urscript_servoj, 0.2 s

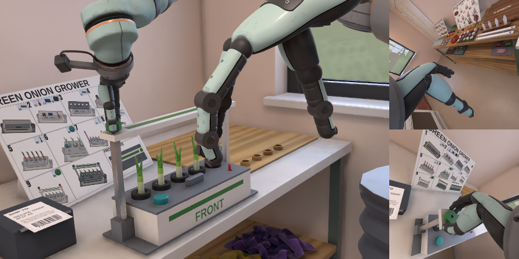R joints 97 72 -106 95 -137 120 -77, 462 -410 235, 0 0 -100, -25 -97 0, 34, tips 13 16 104, 20 63 106, 6 63 105. L joints 71 48 -43 119 104 -131 119, 457 115 334, 0 0 -100, -100 0 0, 81, tips 13 10 103, 18 -89 104, 3 -90 105. Torso joints 358. Base. Camera 628 387 421, -37 -90 -25, -92 39 -5
servoj([1.6911, 1.2514, -1.8492, 1.6596, -2.3988, 2.0925, -1.3460]) # right
rq_move(146) # right
set_thumb([0.013, 0.016, 0.104]) # right
set_index([0.020, 0.063, 0.106]) # right
set_middle([0.006, 0.063, 0.105]) # right
servoj([1.2456, 0.8360, -0.7501, 2.0819, 1.8085, -2.2920, 2.0758]) # left
rq_move(0) # left
set_thumb([0.013, 0.010, 0.103]) # left
set_index([0.018, -0.089, 0.104]) # left
set_middle([0.003, -0.090, 0.105]) # left
set_torso([0.358])
set_base([0.000, 0.000, 0.0000])

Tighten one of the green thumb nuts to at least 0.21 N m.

servoj([1.6985, 1.3724, -1.8542, 1.8530, -2.4872, 1.8618, -1.5017]) # right
set_base([0.000, 0.000, 0.0002])
